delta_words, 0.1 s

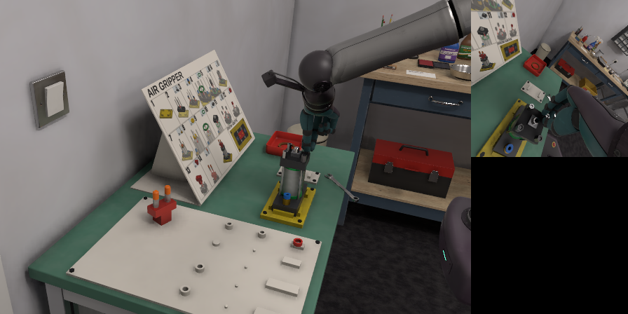R 194 437 930, -1 100 0, 34 1 94, 1, tips 14 37 124, 24 52 125, 6 54 125, -10 40 61, -21 40 55. Base. Camera 588, 3 46 89, 100 -6 0

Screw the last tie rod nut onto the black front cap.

R left 1 down 1 cw 33 tipright 1 close 1t502512496i499496499m500495498r500500498l500500498 B500500500
